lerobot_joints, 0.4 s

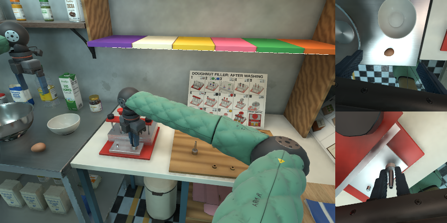R joints 83 26 -85 104 84 -93 98, 724 37 62, 0 0 -100, -36 -93 0, 17. L joints 96 71 -77 111 -82 106 -139, 674 459 270, 0 0 -100, 0 -100 0, 110. Torso joints 617. Base. Camera 202 -290 551, 83 28 -49, 32 -95 1
{"right_j1.pos": 83.1, "right_j2.pos": 25.8, "right_j3.pos": -84.8, "right_j4.pos": 103.9, "right_j5.pos": 83.8, "right_j6.pos": -93.4, "right_j7.pos": 98.4, "right_grip.pos": 15, "left_j1.pos": 96.1, "left_j2.pos": 70.8, "left_j3.pos": -77.1, "left_j4.pos": 110.6, "left_j5.pos": -81.7, "left_j6.pos": 106.5, "left_j7.pos": -138.8, "left_grip.pos": 100, "t1.pos": 616.8, "forward.pos": 0.0, "left.pos": 0.0, "turn_left.pos": 0.0}

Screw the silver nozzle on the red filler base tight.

{"right_j1.pos": 84.5, "right_j2.pos": 26.0, "right_j3.pos": -86.5, "right_j4.pos": 103.9, "right_j5.pos": 84.9, "right_j6.pos": -92.0, "right_j7.pos": 44.9, "right_grip.pos": 15, "left_j1.pos": 96.1, "left_j2.pos": 70.8, "left_j3.pos": -77.1, "left_j4.pos": 110.6, "left_j5.pos": -81.7, "left_j6.pos": 106.6, "left_j7.pos": -138.7, "left_grip.pos": 100, "t1.pos": 616.3, "forward.pos": 0.0, "left.pos": 0.0, "turn_left.pos": 0.0}
